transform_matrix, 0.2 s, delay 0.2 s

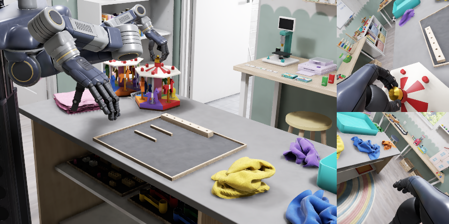R 297 -468 387, 2 0 -100, 94 -34 2, 96, tips 15 -12 123, 21 106 124, 4 106 125, -13 107 122, -28 104 102. L 405 669 229, 1 2 -100, -94 34 -1, 23, tips 14 -27 125, 23 -66 125, 6 -64 125, -10 -42 56, -22 -42 51. Base. Camera 502 -1612 816, -2 94 -35, 100 3 2
right matrix: 0.343 0.939 0.015 0.297 0.939 -0.343 -0.004 -0.468 0.001 0.016 -1.000 0.387; gripper: 0.096; thumb: 0.015 -0.012 0.123; index: 0.021 0.106 0.124; middle: 0.004 0.106 0.125; ring: -0.013 0.107 0.122; little: -0.028 0.104 0.102
left matrix: -0.337 -0.941 0.012 0.405 -0.941 0.337 0.015 0.669 -0.018 -0.006 -1.000 0.229; gripper: 0.023; thumb: 0.014 -0.027 0.125; index: 0.023 -0.066 0.125; middle: 0.006 -0.064 0.125; ring: -0.010 -0.042 0.056; little: -0.022 -0.042 0.051
base: 0.000 0.000 0.000

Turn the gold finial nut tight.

right matrix: 0.342 0.939 0.015 0.298 0.940 -0.342 -0.003 -0.469 0.002 0.015 -1.000 0.386
left matrix: 0.121 -0.993 -0.005 0.405 -0.993 -0.121 0.010 0.668 -0.010 0.004 -1.000 0.229; gripper: 0.033; thumb: 0.015 -0.021 0.125; index: 0.023 -0.070 0.125; middle: 0.006 -0.071 0.125; ring: -0.010 -0.042 0.057; little: -0.021 -0.041 0.051
